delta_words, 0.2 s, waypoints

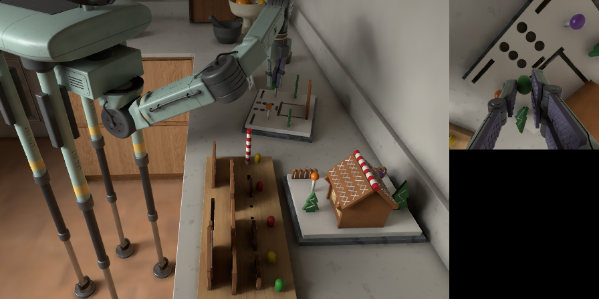R 168 536 1141, 0 100 -1, 87 0 49, 18. Base. Camera 682, 0 59 81, 100 0 0

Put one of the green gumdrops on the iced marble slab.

R right 5 down 33 away 36 ccw 4 close 2 B500500500
